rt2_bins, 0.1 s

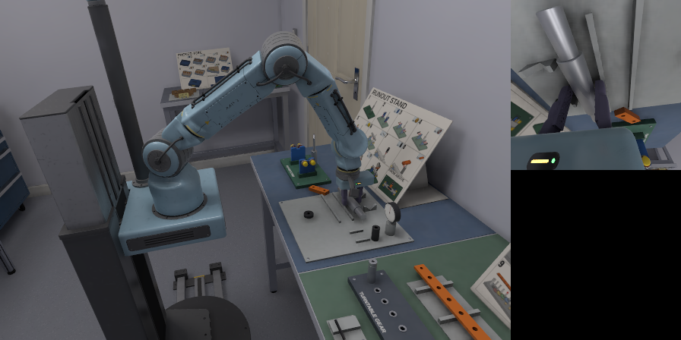R 565 -77 21, 0 0 -100, -100 1 0, 36. Base. Camera 165 -891 611, 13 88 -46, 98 -19 -8

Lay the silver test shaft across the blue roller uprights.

0 128 128 128 128 128 128 141 128 128 128
